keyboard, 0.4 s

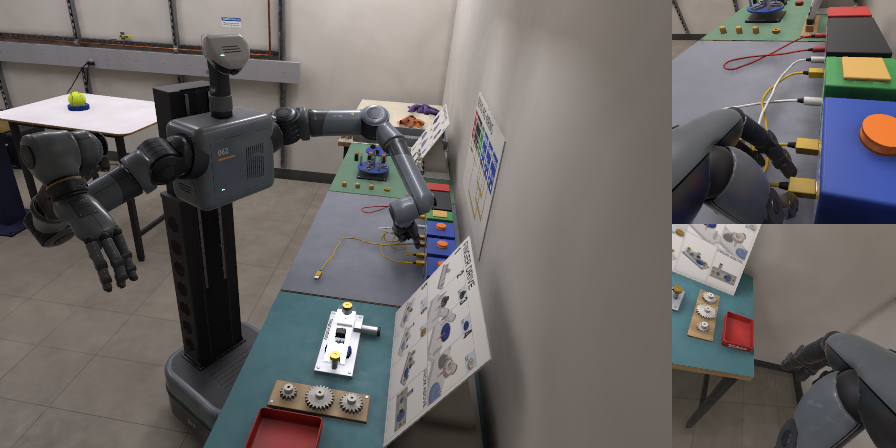R -399 473 711, 0 100 0, 78 0 -63, 96, tips 17 -13 122, 29 106 123, 6 107 125, -18 107 121. L 295 743 1307, 50 86 6, 32 -12 -94, 3, tips 14 -35 122, 25 -63 125, 6 -45 63, -14 -43 56. Base. Camera 789, 2 46 89, 100 -4 0

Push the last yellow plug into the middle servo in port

L> a26 r24 z6 thumb 2 6 2 index 0 -1 1 middle 0 1 5 ring 0 0 4
